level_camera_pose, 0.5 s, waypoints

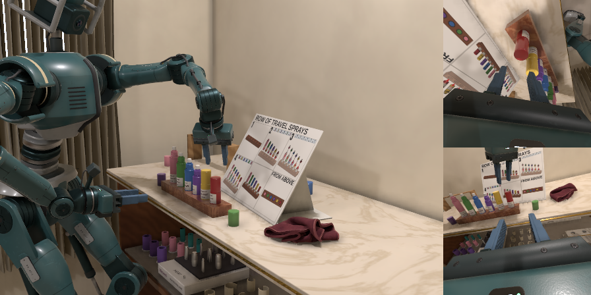R -221 386 1272, 82 8 56, 56 -1 -83, 45. L -15 333 1465, 10 91 41, -98 0 22, 42. Base. Camera 497, 0 20 98, 100 0 0
R445597568582508556556499417045 L496583616510591541402500522042 B500500500

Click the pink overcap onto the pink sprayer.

R445597568582508556557499418045 B530448583
